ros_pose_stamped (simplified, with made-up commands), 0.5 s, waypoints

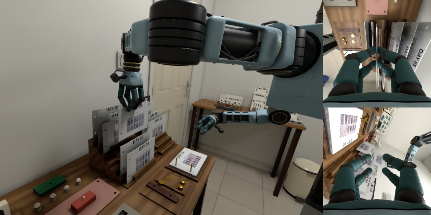R 389 74 143, -25 97 -5, -43 -7 90, 23, tips 18 -20 131, 19 20 131, -19 20 131, -19 -20 131. L 423 454 281, 0 0 -100, 91 42 0, 0, tips 18 4 130, 19 -6 130, -19 -6 130, -19 5 130. Base. Camera -101 684 454, 78 -56 -28, -56 -83 8
right_pose: {position: {x: 0.3891, y: 0.0745, z: 0.1426}, orientation: {x: -0.252, y: 0.680, z: 0.685, w: 0.067}}
right_gripper: {position: 0.0230}
right_thumb: {thumb_x: 0.0184, thumb_y: -0.0195, thumb_z: 0.1311}
right_index: {index_x: 0.0186, index_y: 0.0197, index_z: 0.1312}
right_middle: {middle_x: -0.0186, middle_y: 0.0196, middle_z: 0.1310}
right_ring: {ring_x: -0.0186, ring_y: -0.0197, ring_z: 0.1311}
left_pose: {position: {x: 0.4231, y: 0.4539, z: 0.2805}, orientation: {x: -0.536, y: -0.844, z: 0.001, w: 0.001}}
left_gripper: {position: 0.0000}
left_thumb: {thumb_x: 0.0183, thumb_y: 0.0044, thumb_z: 0.1298}
left_index: {index_x: 0.0186, index_y: -0.0065, index_z: 0.1305}
left_middle: {middle_x: -0.0186, middle_y: -0.0062, middle_z: 0.1302}
left_ring: {ring_x: -0.0186, ring_y: 0.0049, ring_z: 0.1297}
base: {forward: 0.0000, left: 0.0000, turn_left: 0.000}

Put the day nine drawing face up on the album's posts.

right_pose: {position: {x: 0.3915, y: 0.0683, z: 0.1765}, orientation: {x: -0.292, y: 0.604, z: 0.733, w: 0.113}}
right_gripper: {position: 0.0236}
right_thumb: {thumb_x: 0.0184, thumb_y: -0.0196, thumb_z: 0.1310}
right_index: {index_x: 0.0186, index_y: 0.0200, index_z: 0.1312}
right_middle: {middle_x: -0.0186, middle_y: 0.0200, middle_z: 0.1311}
right_ring: {ring_x: -0.0186, ring_y: -0.0200, ring_z: 0.1312}
left_pose: {position: {x: 0.3891, y: 0.3222, z: 0.2459}, orientation: {x: -0.514, y: -0.809, z: 0.242, w: 0.153}}
left_thumb: {thumb_x: 0.0183, thumb_y: -0.0249, thumb_z: 0.1081}
left_index: {index_x: 0.0186, index_y: 0.0348, index_z: 0.0930}
left_middle: {middle_x: -0.0186, middle_y: 0.0345, middle_z: 0.0930}
left_ring: {ring_x: -0.0186, ring_y: -0.0339, ring_z: 0.0946}
